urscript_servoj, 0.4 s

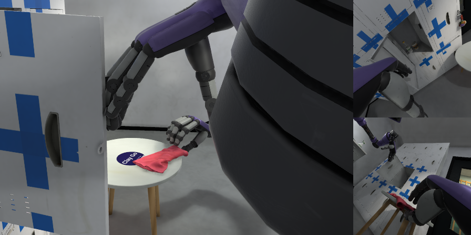R joints 1 72 -33 68 31 80 31, 575 -713 411, 67 57 -47, 36 30 88, 42, tips 26 48 218, 36 116 219, 7 116 220, -22 116 213, -48 120 192. L joints 113 17 -74 121 -115 109 -85, 662 3 815, 0 0 -100, -100 0 0, 168, tips 26 18 216, 37 -182 218, 7 -183 219, -22 -184 213, -49 -181 180. Torso joints 130. Camera 681 562 1010, -6 -94 -33, -100 5 6
servoj([0.0204, 1.2612, -0.5741, 1.1940, 0.5380, 1.3970, 0.5497]) # right
rq_move(191) # right
set_thumb([0.026, 0.048, 0.218]) # right
set_index([0.036, 0.116, 0.219]) # right
set_middle([0.007, 0.116, 0.220]) # right
set_ring([-0.022, 0.116, 0.213]) # right
set_little([-0.048, 0.120, 0.192]) # right
servoj([1.9722, 0.3049, -1.2908, 2.1100, -2.0137, 1.9077, -1.4919]) # left
rq_move(0) # left
set_thumb([0.026, 0.018, 0.216]) # left
set_index([0.037, -0.182, 0.218]) # left
set_middle([0.007, -0.183, 0.219]) # left
set_ring([-0.022, -0.184, 0.213]) # left
set_little([-0.049, -0.181, 0.180]) # left
set_torso([0.130])

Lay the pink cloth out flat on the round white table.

rq_move(199) # right
set_thumb([0.026, 0.050, 0.217]) # right
set_index([0.036, 0.115, 0.219]) # right
set_middle([0.007, 0.114, 0.219]) # right
set_ring([-0.022, 0.114, 0.213]) # right
set_little([-0.048, 0.117, 0.192]) # right
